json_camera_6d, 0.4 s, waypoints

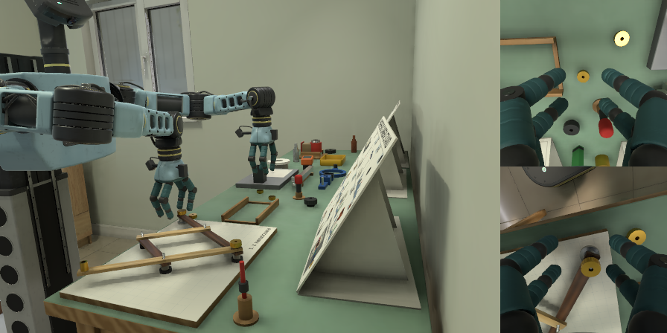R -197 112 946, 5 98 20, 57 -20 80, 51, tips 19 -33 131, 19 34 131, -19 34 131, -19 -34 131. L 43 5 1142, 5 98 20, 41 -20 89, 36, tips 19 26 131, 19 -26 131, -19 -26 131, -19 26 131. Base. Camera 326, -5 -98 -20
{"right": {"position": [-0.197, 0.112, 0.946], "rotation": [-0.822, -0.074, 0.565, 0.568, -0.196, 0.800], "gripper": 0.051, "thumb": [0.019, -0.033, 0.131], "index": [0.019, 0.034, 0.131], "middle": [-0.019, 0.034, 0.131], "ring": [-0.019, -0.034, 0.131]}, "left": {"position": [0.043, 0.005, 1.142], "rotation": [-0.909, -0.040, 0.416, 0.415, -0.201, 0.887], "gripper": 0.036, "thumb": [0.019, 0.026, 0.131], "index": [0.019, -0.026, 0.131], "middle": [-0.019, -0.026, 0.131], "ring": [-0.019, 0.026, 0.131]}, "base": [0.000, 0.000, 0.000]}

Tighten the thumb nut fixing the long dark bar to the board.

{"right": {"position": [-0.196, 0.111, 0.952], "rotation": [-0.899, -0.037, 0.436, 0.434, -0.204, 0.878], "gripper": 0.032, "thumb": [0.019, -0.025, 0.131], "index": [0.019, 0.024, 0.131], "middle": [-0.019, 0.024, 0.131], "ring": [-0.019, -0.025, 0.131]}, "left": {"position": [0.043, 0.006, 1.142], "rotation": [-0.909, -0.040, 0.416, 0.415, -0.201, 0.887], "gripper": 0.036, "thumb": [0.019, 0.026, 0.131], "index": [0.019, -0.025, 0.131], "middle": [-0.019, -0.025, 0.131], "ring": [-0.019, 0.026, 0.132]}, "base": [0.000, 0.000, 0.000]}
